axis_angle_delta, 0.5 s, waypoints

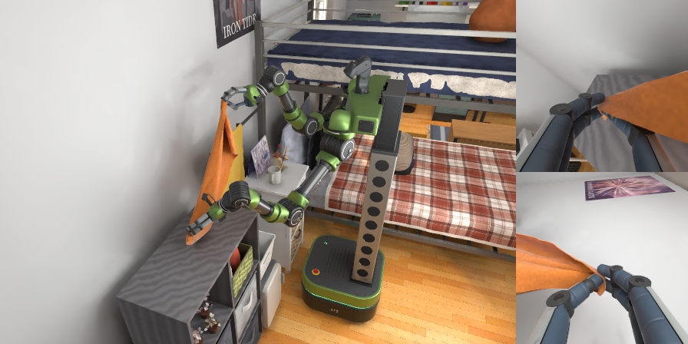R 502 461 1466, 61 79 8, -3 -7 100, 0, tips 0 -5 145, 12 2 147, -12 3 147. L 493 834 1090, 59 68 -43, 38 -71 -59, 0, tips 0 3 146, 12 -5 147, -12 -4 147. Camera -140 1653 1985, 33 -77 -54, -93 -38 -3

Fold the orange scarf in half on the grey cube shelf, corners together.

right position: 2.7 0.4 -8.5; rotation: -0.59 0.49 -0.64 7.8; thumb: 0.0 3.1 -2.2; index: 0.0 -2.6 -1.6; middle: 0.0 -2.7 -1.7
left position: 2.2 10.4 5.6; rotation: 0.90 0.44 0.00 22.8; thumb: 0.0 -3.3 -2.4; index: 0.0 2.6 -1.6; middle: 0.0 2.7 -1.6
